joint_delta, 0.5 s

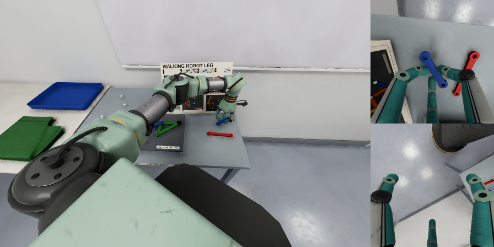R joints 116 59 -82 114 -121 145 128, 384 -304 349, 0 0 -100, 56 83 0, 142, tips 0 -82 147, 71 41 147, -71 41 147. L joints 80 15 -89 57 -128 100 -103, 626 120 38, 0 0 -100, -42 -91 0, 19, tips 0 20 146, 13 -8 146, -14 -9 146. Torso joints 350. Base. Head 33 50. Camera 92 40 581, 54 35 -76, 54 -84 0

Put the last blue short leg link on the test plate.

L569699499843512581596485t500495498i499503499m500503499 B500500500
